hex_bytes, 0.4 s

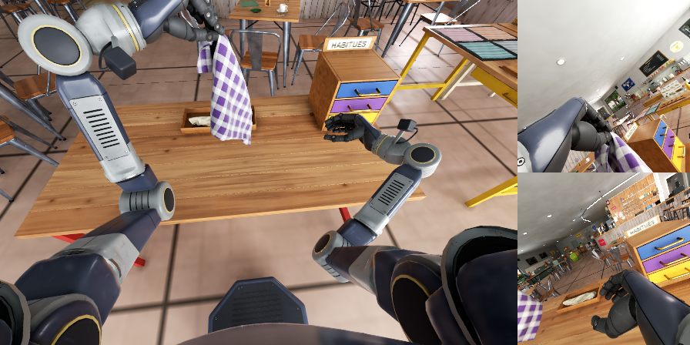R 216 403 447, -89 37 25, 21 -14 97, 38, tips 16 20 125, 21 73 125, 4 73 125, -13 74 122, -27 76 109. L -81 140 430, 62 57 53, -44 82 -37, 0, tips 14 -40 125, 22 -51 126, 2 -50 126, -13 -47 121, -28 -49 109. Base. Head -6 54. Camera 662, 0 81 58, 100 0 0

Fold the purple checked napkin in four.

7478B171563F88F9059E17F480C8008008008008008008008017EF80080080080083F71D955800800800FFD800800800800800800800800800800800800800800800800800800800800
